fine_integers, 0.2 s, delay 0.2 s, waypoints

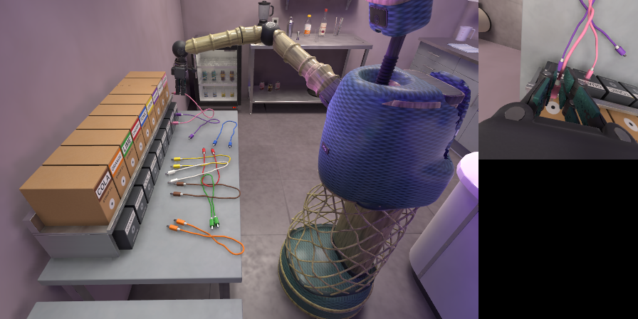R 792 -669 1044, 13 -2 -99, 14 99 0, 15. Base. Camera 675 780 1637, -12 -78 -61, -99 15 1
79234,-66859,104426,2090,30037,-111,1476,0,0,0

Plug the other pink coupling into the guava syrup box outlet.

79287,-67042,104202,2093,30051,-91,0,11,1,7
